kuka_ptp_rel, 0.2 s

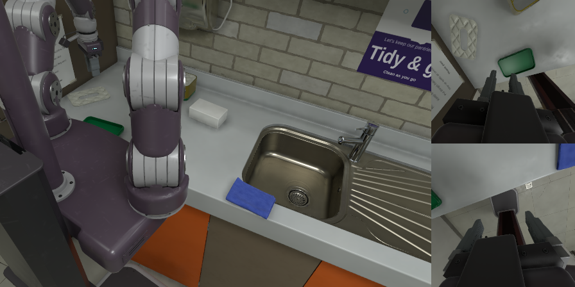R joints -38 11 24 123 0 22 38, 287 -14 207, 0 0 -100, 0 -100 0, 94. L joints 32 34 3 101 -1 41 -51, 413 415 231, -1 0 -100, -32 -95 0, 30. Torso joints 880. Base. Camera -259 -466 833, 67 33 -67, 52 -85 11

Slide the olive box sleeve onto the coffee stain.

R: PTP_REL {A1 -0.07, A2 0.01, A3 -0.01, A4 -0.01, A5 -0.04, A6 0.02, A7 0.11}
L: PTP_REL {A1 -5.02, A2 3.07, A3 -0.32, A4 -3.69, A5 0.11, A6 1.15, A7 -4.31}
